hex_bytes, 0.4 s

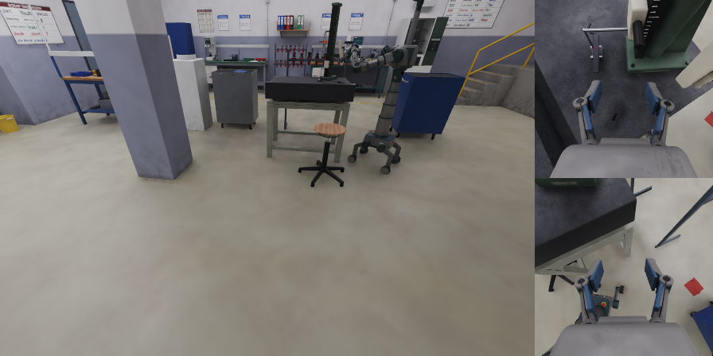R 1305 288 3154, -57 75 35, 54 2 84, 68. L 858 252 2971, -52 71 47, 68 0 74, 70. Base. Camera 1459, 0 54 84, 100 0 0

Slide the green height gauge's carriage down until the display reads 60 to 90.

8008008008008008004BA7CF7DD7BD800800800462800800800
